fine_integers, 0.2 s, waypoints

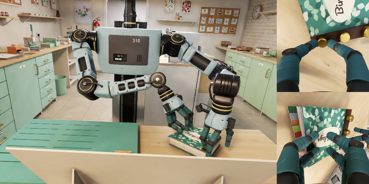R 390 248 59, 39 51 -76, 46 61 64, 14, tips 19 -15 131, 19 15 131, -19 15 131, -19 -15 131. L 512 317 60, 0 0 -100, -58 81 0, 16, tips 19 15 131, 19 -17 132, -19 -56 131, -19 56 131. Base. Camera 1062 40 441, -94 2 -33, 0 100 4
38990,24783,5901,8857,26158,9563,1406,1853,-1510,13108,1857,1517,13063,-1857,1528,13085,-1857,-1504,13104,51212,31656,6000,9611,-29887,-50,1578,1894,1516,13110,1857,-1682,13185,-1857,-5598,13066,-1857,5611,13097,0,0,0

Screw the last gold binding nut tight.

39193,24726,4760,8917,26166,9426,2719,1854,-2871,13410,1857,1470,13056,-1857,1437,13076,-1857,-3556,13444,51624,31102,5917,4410,-31077,-44,97,1892,1165,13003,1857,-1021,12978,-1857,-5648,13060,-1857,5629,13087,6,11,2
